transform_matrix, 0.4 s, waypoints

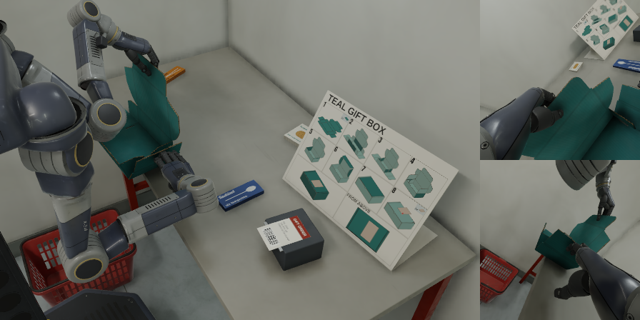R 369 -50 851, 7 47 -88, 13 87 47, 88, tips 5 26 126, 22 130 107, 4 129 108, -12 131 104, -31 125 83. L 468 207 1063, 9 -2 -100, -93 36 -9, 0, tips 17 -62 119, 21 -75 126, 4 -68 127, -12 -66 121, -27 -87 110. Base. Camera -60 -914 1774, 47 59 -66, 78 -62 0
right matrix: -0.989 0.128 0.067 0.369 0.145 0.872 0.468 -0.050 0.001 0.473 -0.881 0.851; gripper: 0.088; thumb: 0.005 0.026 0.126; index: 0.022 0.130 0.107; middle: 0.004 0.129 0.108; ring: -0.012 0.131 0.104; little: -0.031 0.125 0.083
left matrix: -0.364 -0.927 0.087 0.468 -0.931 0.363 -0.025 0.207 -0.008 -0.090 -0.996 1.063; gripper: 0.000; thumb: 0.017 -0.062 0.119; index: 0.021 -0.075 0.126; middle: 0.004 -0.068 0.127; ring: -0.012 -0.066 0.121; little: -0.027 -0.087 0.110
base: 0.000 0.000 0.000

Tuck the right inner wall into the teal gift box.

right matrix: -0.991 0.121 0.063 0.371 0.136 0.873 0.469 -0.036 0.002 0.473 -0.881 0.861; gripper: 0.087; thumb: 0.005 0.029 0.126; middle: 0.003 0.130 0.108
left matrix: -0.359 -0.931 0.069 0.467 -0.933 0.358 -0.020 0.208 -0.007 -0.072 -0.997 1.058; thumb: 0.015 -0.083 0.105; index: 0.021 -0.068 0.125; middle: 0.005 -0.038 0.111; ring: -0.012 -0.068 0.121; little: -0.027 -0.088 0.110
